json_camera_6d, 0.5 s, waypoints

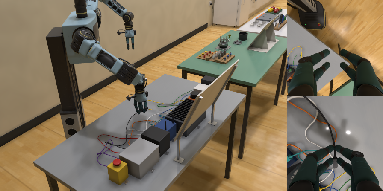R -18 96 1815, 4 88 48, -46 -41 79, 0, tips 18 -9 131, 19 6 131, -19 11 130, -19 -11 130. L -97 -364 2147, 6 87 49, -5 -49 87, 25, tips 18 20 131, 19 -21 131, -19 -20 131, -19 21 131. Base. Camera 1051, -6 -87 -49
{"right": {"position": [-0.018, 0.096, 1.815], "rotation": [-0.887, 0.250, -0.389, -0.460, -0.412, 0.786], "gripper": 0.000, "thumb": [0.018, -0.009, 0.131], "index": [0.019, 0.006, 0.131], "middle": [-0.019, 0.011, 0.130], "ring": [-0.019, -0.011, 0.130]}, "left": {"position": [-0.097, -0.364, 2.147], "rotation": [-0.997, 0.075, -0.017, -0.051, -0.488, 0.871], "gripper": 0.025, "thumb": [0.018, 0.020, 0.131], "index": [0.019, -0.021, 0.131], "middle": [-0.019, -0.020, 0.131], "ring": [-0.019, 0.021, 0.131]}, "base": [0.000, 0.000, 0.000]}

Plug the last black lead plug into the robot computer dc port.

{"right": {"position": [0.071, 0.118, 1.793], "rotation": [-0.833, -0.265, 0.487, 0.553, -0.435, 0.710], "gripper": 0.000, "thumb": [0.018, 0.023, 0.109], "index": [0.019, -0.036, 0.094], "middle": [-0.019, -0.030, 0.098], "ring": [-0.019, 0.029, 0.098]}, "left": {"position": [-0.097, -0.364, 2.147], "rotation": [-0.997, 0.075, -0.017, -0.051, -0.488, 0.871], "gripper": 0.025, "thumb": [0.018, 0.020, 0.131], "index": [0.019, -0.020, 0.131], "middle": [-0.019, -0.021, 0.131], "ring": [-0.019, 0.021, 0.131]}, "base": [0.000, 0.000, 0.000]}
